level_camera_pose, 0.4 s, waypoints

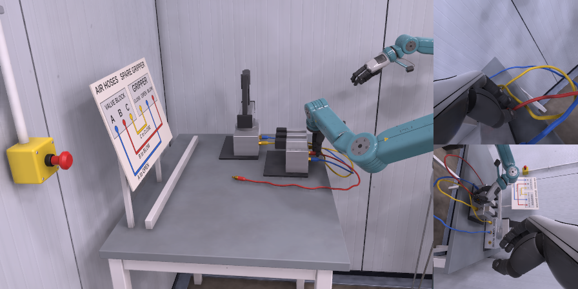R 562 374 1600, -46 76 45, -81 -14 -57, 26, tips 15 26 124, 21 68 126, 4 67 125. L 351 584 1388, 0 100 0, -18 0 -98, 4, tips 16 -35 124, 22 -51 126, 5 -58 125. Base. Camera 1520, -2 36 93, 100 5 0
R640593650454576545419486443026t500500500i500500500m500500500 L588646597500600500482500402004t500500500i500500500m500500500 B500500500

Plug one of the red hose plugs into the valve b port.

R640594650455577545419486443026 L589646597499600500483499401000t504464482i496527486m500513494
